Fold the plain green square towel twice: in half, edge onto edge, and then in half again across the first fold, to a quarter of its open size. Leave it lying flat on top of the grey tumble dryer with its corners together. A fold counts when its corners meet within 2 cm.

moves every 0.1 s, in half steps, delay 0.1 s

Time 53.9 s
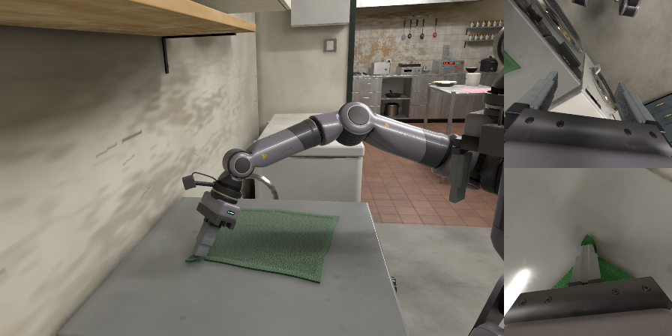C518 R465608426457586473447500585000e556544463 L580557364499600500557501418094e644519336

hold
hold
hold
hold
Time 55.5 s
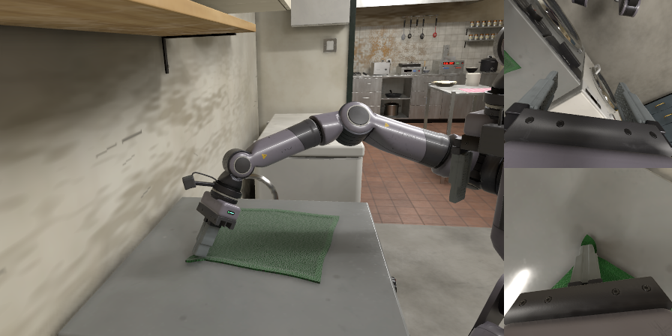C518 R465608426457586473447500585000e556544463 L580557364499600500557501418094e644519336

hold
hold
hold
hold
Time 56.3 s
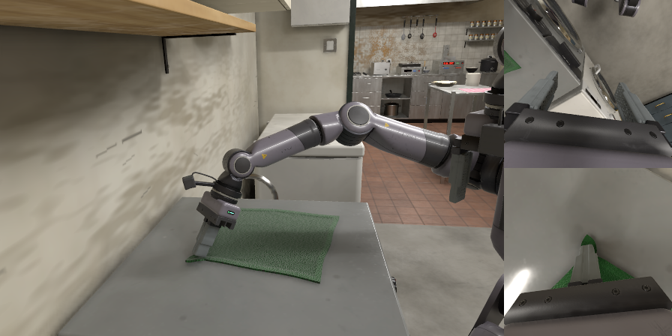C518 R465608426457586473447500585000e556544463 L580557364499600500557501418094e644519336

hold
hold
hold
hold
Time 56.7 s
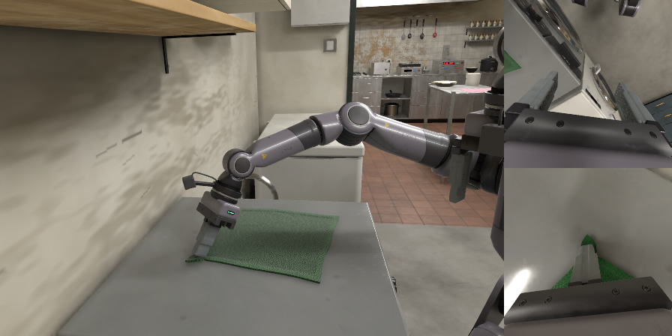C518 R465608426457586473447500585000e556544463 L580557364499600500557501418094e644519336

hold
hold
R500502500500500500500
hold
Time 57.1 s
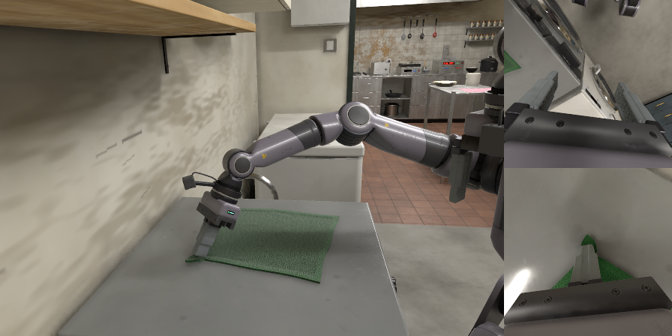C518 R465607426457586473447500585000e556544463 L580557364499600500557501418094e644519336

hold
hold
R500500500
hold
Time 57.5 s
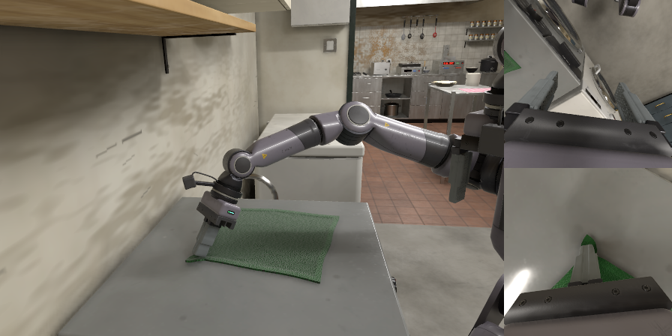C518 R465607426457586473447500585000e556544463 L580557364499600500557501418094e644519336

hold
hold
R500502500500500500540
R500502500500500500540
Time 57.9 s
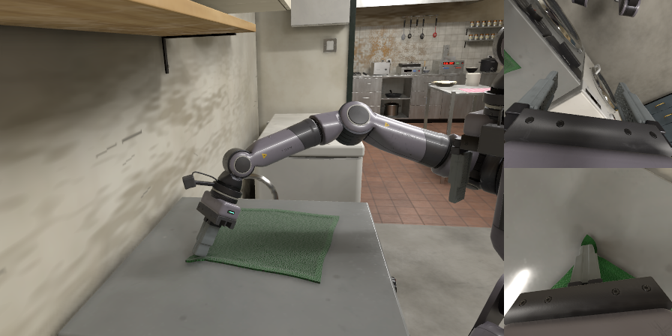C518 R465607426457586473447500585000e556544463 L580557364499600500557501418094e644519336

R500502500500500500540
R500502500500500500540
R500502500500500500540
R498500500500500500512
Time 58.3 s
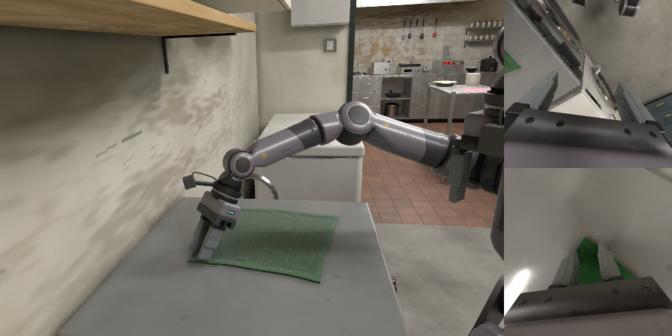C518 R465607426457586473447500585043e556544463 L580557364499600500557501418094e644519336

hold
hold
hold
hold
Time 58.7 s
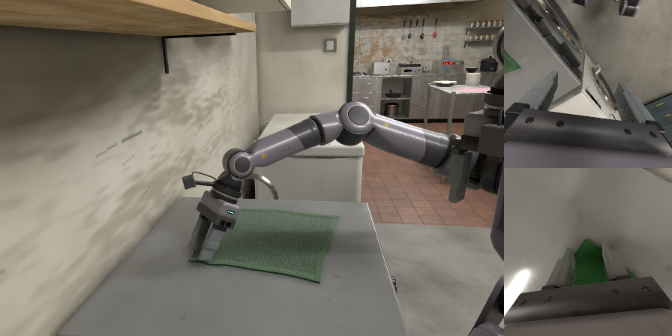C518 R465607426457586473447500585046e556544463 L580557364499600500557501418094e644519336

hold
hold
hold
R502490500502500498500
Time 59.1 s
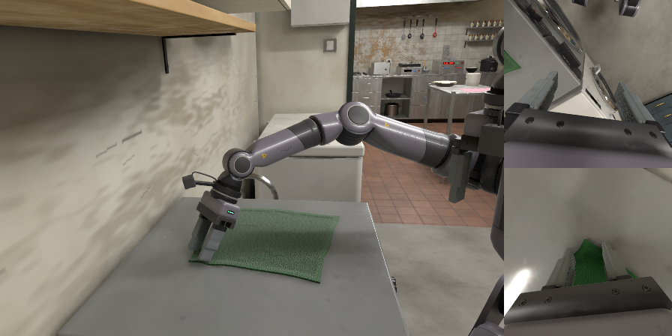C518 R465607426457586473447500585046e556544463 L580557364499600500557501418094e644519336

R504474501503500493500
R503466504507500491500
R503472504510500486500
R504484501508500489500
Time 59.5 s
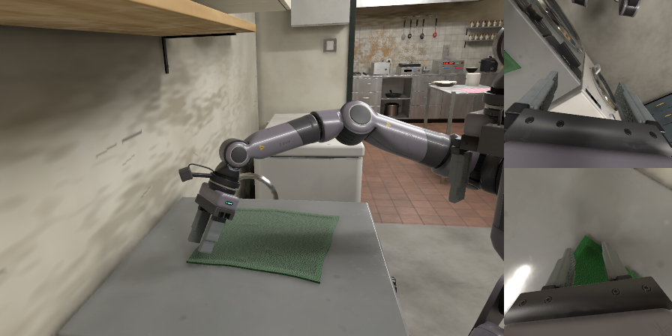C518 R465601427463590477447500585046e555544458 L580557364499600500557501418094e644519336

hold
R500500502500500498500
hold
hold
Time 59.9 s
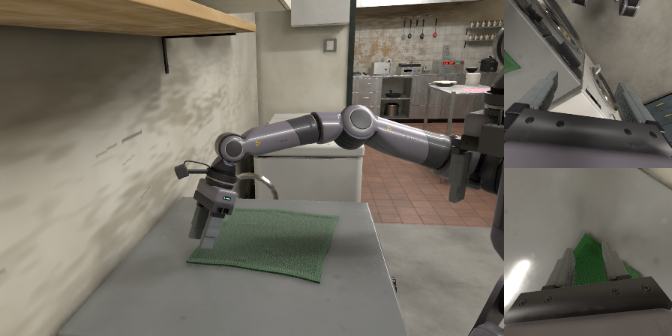C518 R466601427466592478447500585046e555545456 L579557364499600500557501418094e644519336

hold
R500512498
R500532498
R500540500
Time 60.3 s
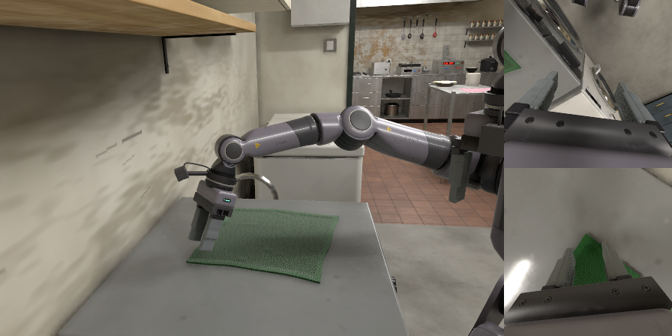C518 R466603426466591478447500585046e554545456 L580557364499600500557501418094e644519336

R498534500
R500522500
R500512500
hold
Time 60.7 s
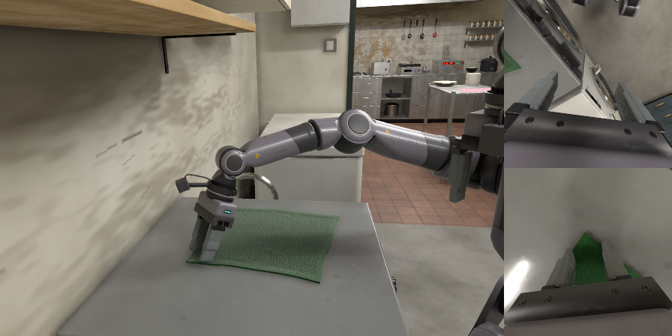C518 R466608426465591478447500585046e554547457 L580556364499600500557501418094e644519336

hold
hold
R500510500502500498494
hold
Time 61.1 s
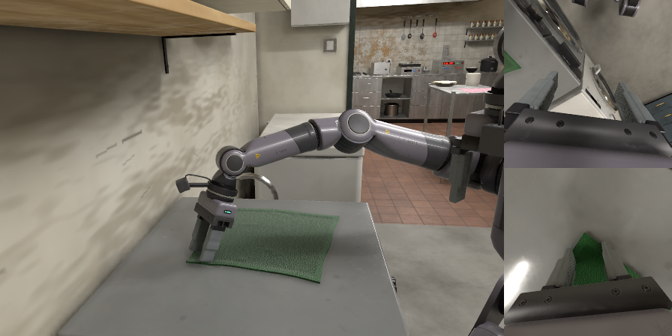C518 R466608426465591478447500585046e554547457 L580557364499600500557501418094e644519336

hold
hold
R500510502500498500494
hold
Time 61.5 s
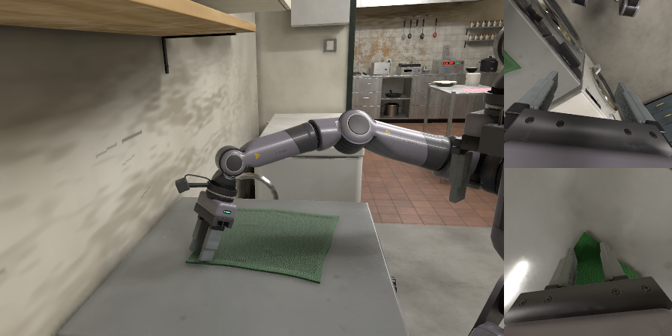C518 R466608426465591478446500584034e554547457 L580557364499600500557501418094e644519336

R500510502500500498494
hold
R502510500502500498494
hold
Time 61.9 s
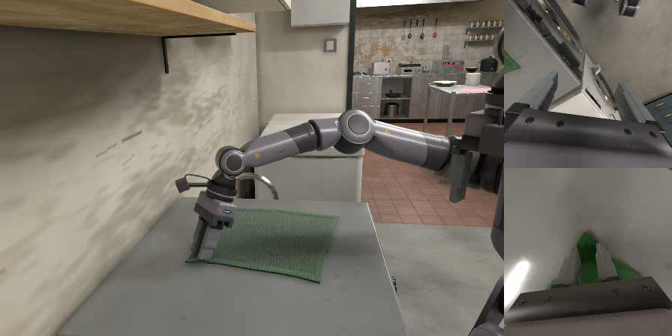C518 R466608426465591478447500585023e554547457 L580557364499600500557501418094e644519336

R502510500502500500494
hold
R500510502500500498494
hold
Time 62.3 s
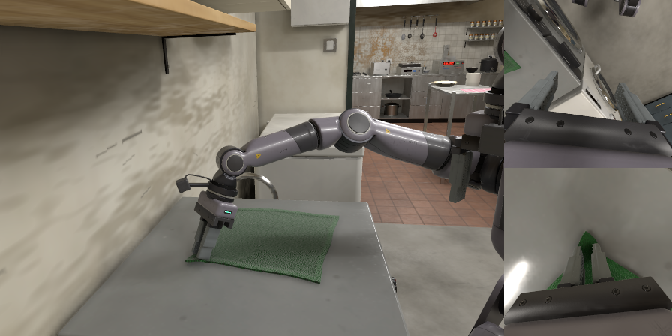C518 R466608426465591478447500585012e554547457 L580557364499600500557501418094e644519336

R500510502500500498496
hold
R500510502502500498497
hold
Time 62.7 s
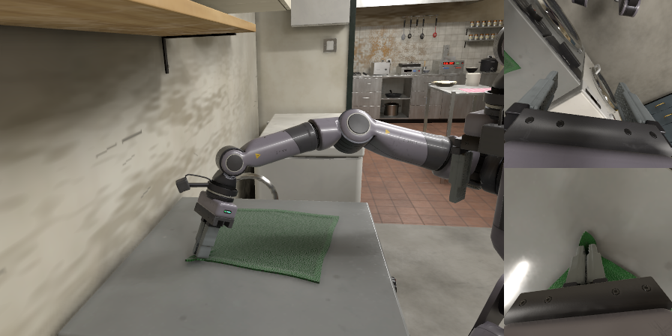C518 R466608426466591478447500585004e554547457 L580557364499600500557501418094e644519336

hold
hold
R504504499504494499500
R508496499506486499504
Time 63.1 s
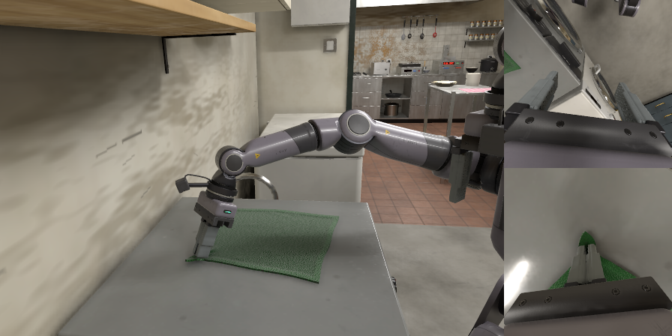C518 R466608426466591478446500584004e554547457 L580557364499600500557501418094e644519336

R516480496510476497500
R521464493512468496500
R523458489512464498500
R525460490512464498500
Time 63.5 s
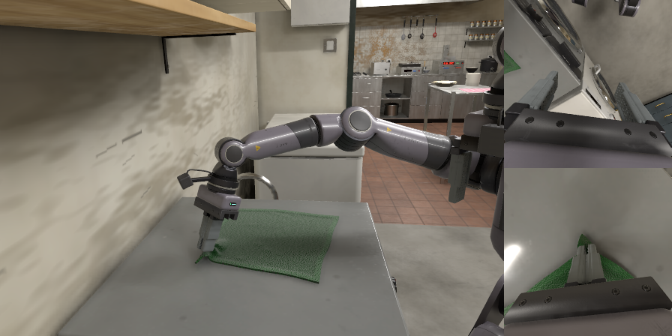C518 R470602425472594479428495570004e555545456 L580557364499600500557501418094e644519336

R527462490512464496500
R531464487510462497500
R531466487510462497500
R532466487510462497500
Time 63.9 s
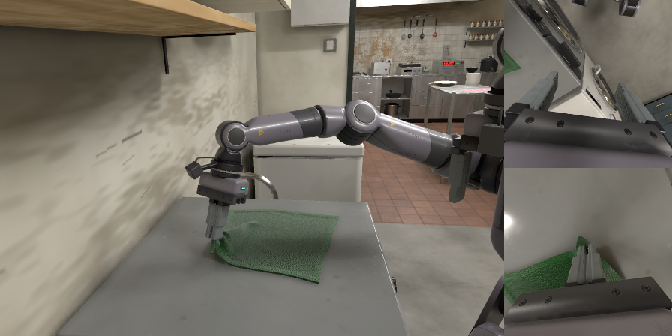C518 R476594422481596480412492546004e556541455 L580557364499600500557501418094e644519336

R532470487508464497500
R534472487507464495500
R536476487505462495500
R536478485506462497500
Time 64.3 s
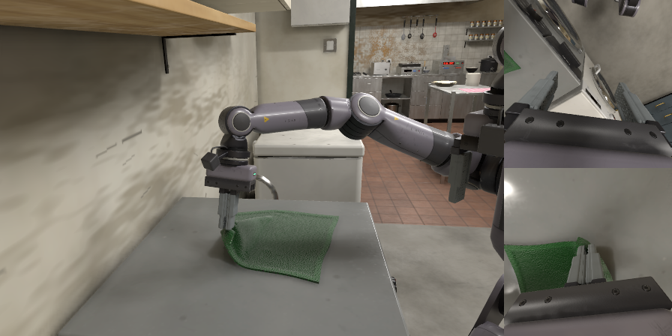C518 R484587419489597480402493519004e558537455 L579557364499600500557501418094e644519336

R538482486504462497500
R540486484503462495500
R538494486503464495500
R538500484503462495500
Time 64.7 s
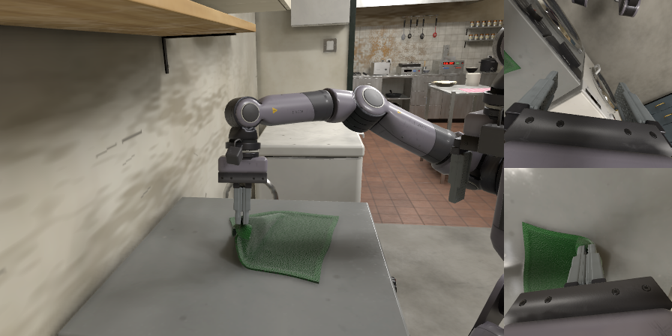C518 R492584416497598481401495491004e560533456 L580557364499600500557501418094e644519336

R538504484501462496500
R540510484501462496500
R540516486499462494500
R538518486499462494500
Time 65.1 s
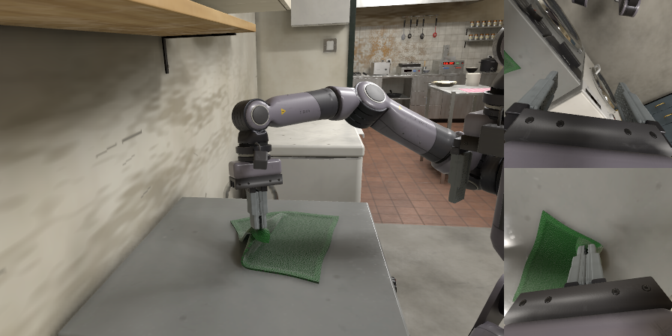C518 R501586413506598482407499463004e561532458 L580557364499600500557501418094e644519336

R538524484497462496500
R540530484497464496500
R542538484497464494500
R544544483497464494500
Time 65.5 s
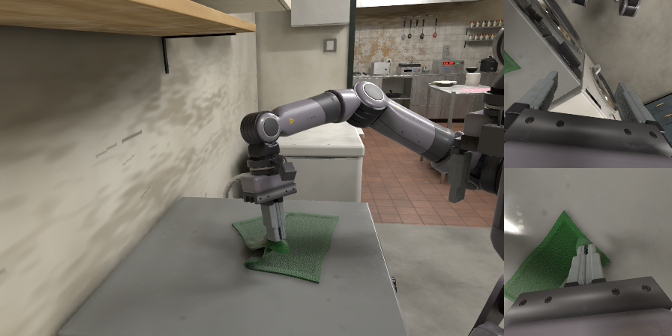C518 R508591410513598483419500441004e561532460 L580557364499600500557501418094e644519336

R542554484495470497500
R536556487495480497500
R525546490498490498500
R515532494
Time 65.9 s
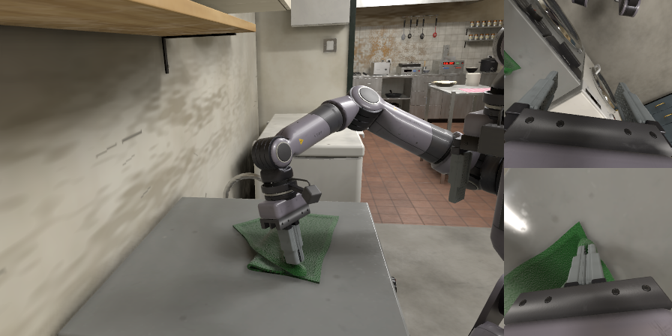C518 R517603407519597483432501427004e560535463 L579557364499600500557501418094e644519336

R508516497
hold
hold
hold
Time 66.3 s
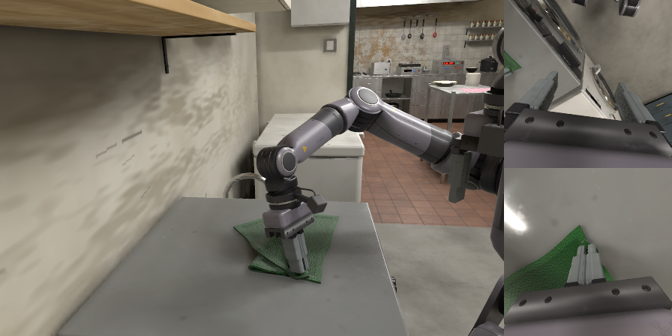C518 R518606406519597483432500427004e559536464 L580557364499600500557501418094e644519336

R500502500500500500532
hold
hold
hold
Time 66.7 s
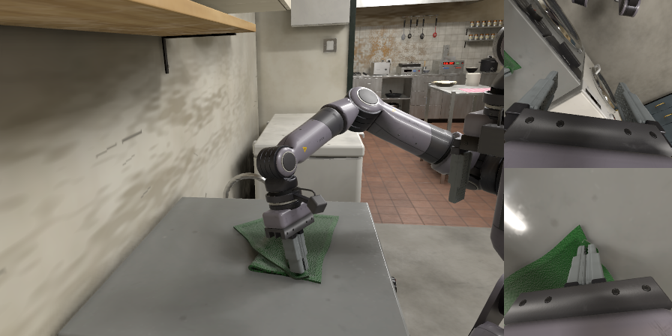C518 R518606406518597483432500427004e559536464 L580557364499600500557501418094e644519336

hold
hold
hold
hold
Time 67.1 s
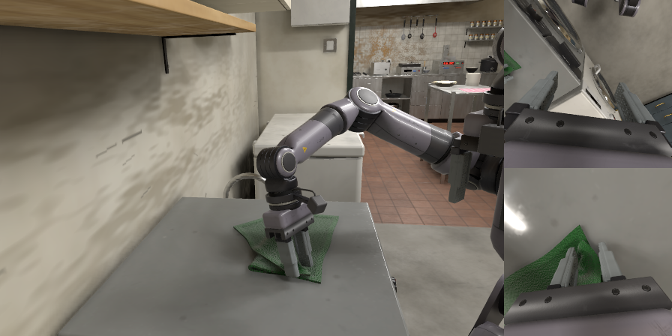C518 R518606406519597483432500427036e559536464 L580557364499600500557501418094e644519336

hold
hold
R506498499
R518496495
